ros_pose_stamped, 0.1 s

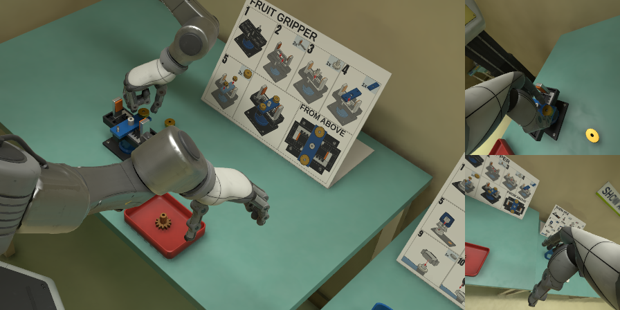R 472 -457 256, 0 0 -100, 100 0 0, 104, tips 9 -10 133, 25 112 135, 7 113 135, -11 113 131. L 520 17 109, 0 1 -100, 94 -35 0, 16, tips 15 -28 134, 17 -73 135, 7 -47 72, -11 -45 64. Base. Camera 93 -1075 1132, 38 60 -70, 89 -45 9
right_pose: {position: {x: 0.4719, y: -0.4567, z: 0.2560}, orientation: {x: -0.707, y: -0.707, z: 0.000, w: 0.002}}
right_gripper: {position: 0.1037}
right_thumb: {thumb_x: 0.0088, thumb_y: -0.0099, thumb_z: 0.1331}
right_index: {index_x: 0.0249, index_y: 0.1123, index_z: 0.1349}
right_middle: {middle_x: 0.0065, middle_y: 0.1127, middle_z: 0.1353}
right_ring: {ring_x: -0.0114, ring_y: 0.1131, ring_z: 0.1313}
left_pose: {position: {x: 0.5199, y: 0.0168, z: 0.1086}, orientation: {x: -0.823, y: -0.569, z: -0.003, w: 0.003}}
left_gripper: {position: 0.0160}
left_thumb: {thumb_x: 0.0149, thumb_y: -0.0281, thumb_z: 0.1340}
left_index: {index_x: 0.0169, index_y: -0.0732, index_z: 0.1353}
left_middle: {middle_x: 0.0073, middle_y: -0.0475, middle_z: 0.0716}
left_ring: {ring_x: -0.0107, ring_y: -0.0453, ring_z: 0.0637}
base: {forward: 0.0000, left: 0.0000, turn_left: 0.000}

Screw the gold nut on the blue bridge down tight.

right_pose: {position: {x: 0.4718, y: -0.4567, z: 0.2561}, orientation: {x: -0.707, y: -0.707, z: 0.000, w: 0.003}}
left_pose: {position: {x: 0.5198, y: 0.0176, z: 0.1080}, orientation: {x: -0.658, y: -0.753, z: 0.001, w: 0.001}}
left_gripper: {position: 0.0163}
left_thumb: {thumb_x: 0.0153, thumb_y: -0.0279, thumb_z: 0.1341}
left_index: {index_x: 0.0159, index_y: -0.0732, index_z: 0.1354}
left_middle: {middle_x: 0.0063, middle_y: -0.0469, middle_z: 0.0785}
left_ring: {ring_x: -0.0108, ring_y: -0.0444, ring_z: 0.0691}
